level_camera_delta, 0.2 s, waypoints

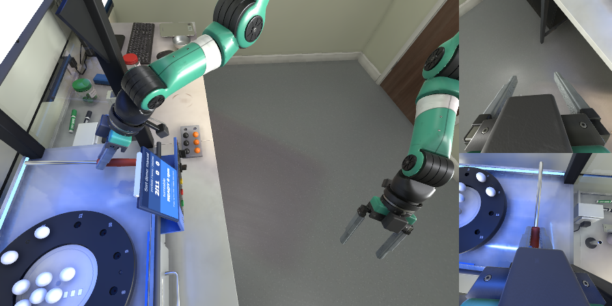R -278 462 272, -58 79 -17, -20 7 98, 17. L 379 561 104, -18 88 -45, -93 0 37, 80. Base. Camera 760, 6 83 55, 100 -7 0

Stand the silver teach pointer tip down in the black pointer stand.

R499498499499500501483 L500500500500500500500 B500500500
